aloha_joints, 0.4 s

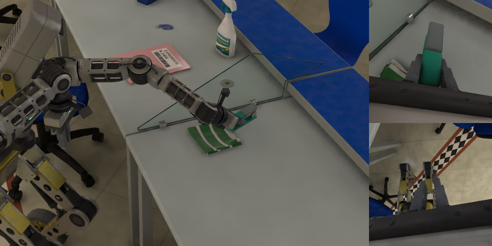R joints 141 39 -96 98 -46 110 -124, 330 -160 322, 0 0 -100, 16 -99 -1, 15. L joints 96 26 -116 47 -127 76 96, 674 430 81, 35 75 -56, 90 -43 0, 32. Torso joints 218. Camera 1048 -1122 1346, -27 72 -63, 92 38 4
[1.680, 0.461, -2.019, 0.815, -2.223, 1.329, 1.673, 0.29, 2.459, 0.688, -1.669, 1.711, -0.795, 1.916, -2.167, 0.14, 0.218]

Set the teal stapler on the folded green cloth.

[1.651, 0.341, -2.000, 0.769, -2.167, 1.635, 1.880, 0.00, 2.460, 0.689, -1.669, 1.712, -0.796, 1.915, -2.166, 0.14, 0.218]
